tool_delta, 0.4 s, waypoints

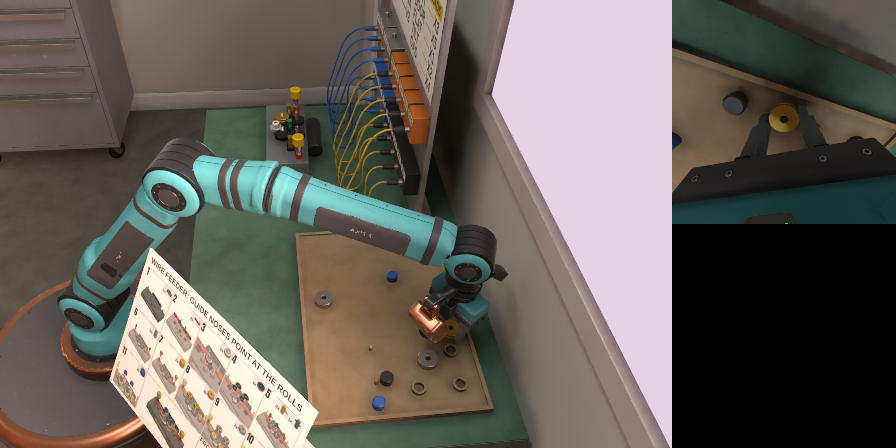R 253 993 692, 0 100 0, 62 0 -79, 39. Base. Camera 1018, 1 71 70, 100 -2 0

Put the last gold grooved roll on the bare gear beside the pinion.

R492478467500500495461 B500500500
